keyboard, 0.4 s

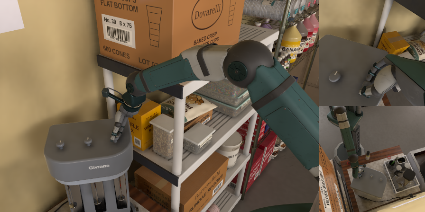R -153 585 763, -37 85 -37, 0 40 92, 19, tips 19 9 125, 21 42 116, 5 44 115. Camera 1807, 0 52 85, 100 0 0

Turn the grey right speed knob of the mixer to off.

> x17 thumb -2 10 -1 index -1 -1 0
